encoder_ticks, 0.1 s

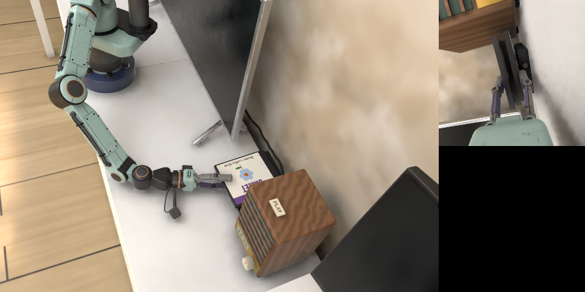R joints -15 105 46 67 -46 25 1, 222 479 40, -40 92 -1, 2 -1 -100, 29. Camera 722 574 850, -59 -15 -80, -39 92 12
1880,3240,2574,2806,1528,2337,2056,29

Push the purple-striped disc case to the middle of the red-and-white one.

1888,3234,2570,2819,1531,2320,2050,18
